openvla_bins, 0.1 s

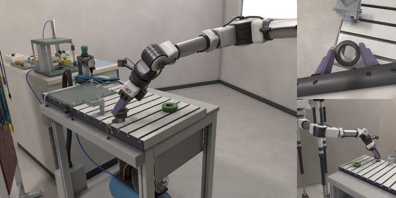R -100 30 894, -53 70 47, 33 -34 88, 59. Camera 1172, -3 -94 -34

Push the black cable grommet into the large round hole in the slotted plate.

127 129 129 127 129 126 111
